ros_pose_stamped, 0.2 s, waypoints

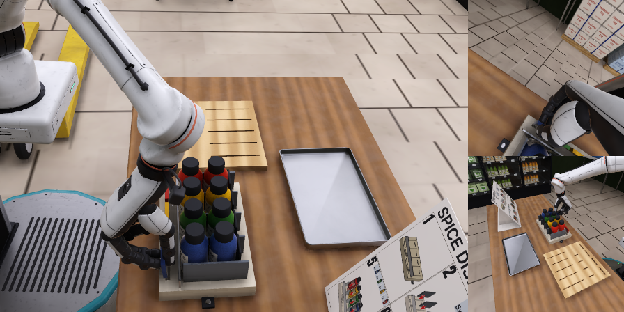R 492 -505 908, 36 -4 -93, -93 -13 -35, 0, tips 22 46 177, 29 66 171, 7 66 168, -14 57 94, -30 55 85. Base. Camera 586 -1061 1644, 4 76 -65, 100 -1 6
pose: {position: {x: 0.4916, y: -0.5051, z: 0.9079}, orientation: {x: -0.737, y: 0.651, z: -0.150, w: 0.105}}
gripper: {position: 0.0000}
thumb: {thumb_x: 0.0222, thumb_y: 0.0459, thumb_z: 0.1772}
index: {index_x: 0.0286, index_y: 0.0660, index_z: 0.1705}
middle: {middle_x: 0.0065, middle_y: 0.0665, middle_z: 0.1675}
ring: {ring_x: -0.0140, ring_y: 0.0569, ring_z: 0.0938}
little: {little_x: -0.0304, little_y: 0.0551, little_z: 0.0848}
base: {forward: 0.0000, left: 0.0000, turn_left: 0.000}

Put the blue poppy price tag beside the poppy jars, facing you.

pose: {position: {x: 0.4935, y: -0.5051, z: 0.9056}, orientation: {x: -0.736, y: 0.650, z: -0.154, w: 0.110}}
thumb: {thumb_x: 0.0234, thumb_y: 0.0573, thumb_z: 0.1742}
index: {index_x: 0.0291, index_y: 0.0607, index_z: 0.1679}
middle: {middle_x: 0.0067, middle_y: 0.0647, middle_z: 0.1665}
ring: {ring_x: -0.0141, ring_y: 0.0568, ring_z: 0.0930}
little: {little_x: -0.0302, little_y: 0.0551, little_z: 0.0848}
